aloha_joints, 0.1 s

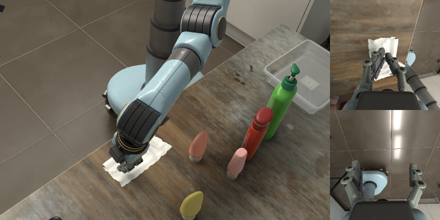R joints 53 0 32 0 -83 0, 628 -241 717, 0 0 -100, 0 -100 0, 104. L joints 53 24 41 29 -98 -18, 585 435 796, -3 -24 -97, -2 -97 24, 2. Torso joints 410. Camera 877 803 1576, -48 -42 -77, -72 69 7
[0.917, 0.426, 0.712, 0.498, -1.718, -0.317, 0.02, 0.933, 0.000, 0.565, 0.000, -1.446, 0.000, 1.00, 0.410]

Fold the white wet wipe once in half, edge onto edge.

[0.928, 0.433, 0.671, 0.490, -1.689, -0.341, 0.00, 0.933, -0.001, 0.564, -0.001, -1.445, 0.001, 1.00, 0.410]
